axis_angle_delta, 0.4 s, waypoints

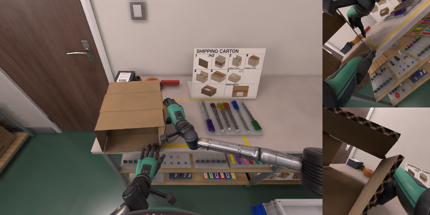R 533 -16 915, 61 38 -70, 73 10 68, 83, tips 15 -2 125, 21 96 125, 4 96 125, -13 96 122, -27 95 107. L 300 36 793, 20 -3 -98, -97 15 -21, 28, tips 55 -104 74, 26 -141 100, 4 -153 102, -18 -145 97, -40 -120 88. Base. Head 0 45. Camera 94 0 1417, 69 0 -73, 0 -100 0

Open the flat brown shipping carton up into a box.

right position: 0.0 0.0 0.0; gripper: 8.3; thumb: 0.0 0.0 0.0; index: 0.0 0.0 0.0; middle: 0.0 0.0 0.0; ring: 0.0 0.1 0.0; little: 0.0 0.2 -0.1
left position: -0.1 0.0 -1.2; rotation: 0.57 0.28 -0.77 0.1; gripper: 2.8; thumb: 0.0 0.0 0.0; index: 0.1 -0.4 -0.5; middle: 0.0 0.0 0.0; ring: 0.0 0.0 0.0; little: -0.1 -0.2 -0.3
base: 0.0 0.0 0.0
